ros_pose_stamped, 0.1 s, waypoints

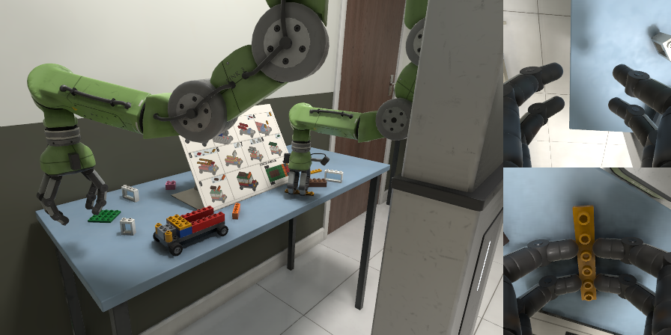R 366 -210 0, 0 0 -100, -46 89 0, 11, tips 18 -14 129, 18 13 129, -18 14 130, -18 -13 130. L 468 424 112, 0 0 -100, 5 -100 0, 45, tips 19 31 147, 18 -30 147, -18 -31 147, -18 30 147. Base. Camera -237 587 413, 69 -66 -31, -69 -72 0
right_pose: {position: {x: 0.3663, y: -0.2099, z: -0.0003}, orientation: {x: -0.239, y: 0.971, z: -0.001, w: 0.000}}
right_gripper: {position: 0.0108}
right_thumb: {thumb_x: 0.0184, thumb_y: -0.0143, thumb_z: 0.1292}
right_index: {index_x: 0.0184, index_y: 0.0126, index_z: 0.1294}
right_middle: {middle_x: -0.0184, middle_y: 0.0135, middle_z: 0.1298}
right_ring: {ring_x: -0.0184, ring_y: -0.0132, ring_z: 0.1297}
left_pose: {position: {x: 0.4681, y: 0.4242, z: 0.1123}, orientation: {x: -1.000, y: -0.024, z: 0.001, w: 0.001}}
left_gripper: {position: 0.0452}
left_thumb: {thumb_x: 0.0186, thumb_y: 0.0308, thumb_z: 0.1466}
left_index: {index_x: 0.0184, index_y: -0.0304, index_z: 0.1469}
left_middle: {middle_x: -0.0184, middle_y: -0.0309, middle_z: 0.1466}
left_ring: {ring_x: -0.0184, ring_y: 0.0305, ring_z: 0.1467}
base: {forward: 0.0000, left: 0.0000, turn_left: 0.000}

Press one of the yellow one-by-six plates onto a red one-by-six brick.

right_pose: {position: {x: 0.3667, y: -0.2102, z: 0.0107}, orientation: {x: -0.240, y: 0.971, z: -0.001, w: 0.000}}
right_gripper: {position: 0.0076}
right_thumb: {thumb_x: 0.0184, thumb_y: -0.0133, thumb_z: 0.1287}
right_index: {index_x: 0.0184, index_y: 0.0095, index_z: 0.1276}
right_middle: {middle_x: -0.0184, middle_y: 0.0099, middle_z: 0.1277}
right_ring: {ring_x: -0.0184, ring_y: -0.0090, ring_z: 0.1278}
left_pose: {position: {x: 0.4682, y: 0.4247, z: 0.1129}, orientation: {x: -1.000, y: -0.021, z: -0.001, w: -0.001}}
left_gripper: {position: 0.0457}
left_thumb: {thumb_x: 0.0186, thumb_y: 0.0314, thumb_z: 0.1465}
left_index: {index_x: 0.0184, index_y: -0.0306, index_z: 0.1469}
left_middle: {middle_x: -0.0184, middle_y: -0.0314, middle_z: 0.1466}
base: {forward: 0.0004, left: 0.0000, turn_left: 0.000}
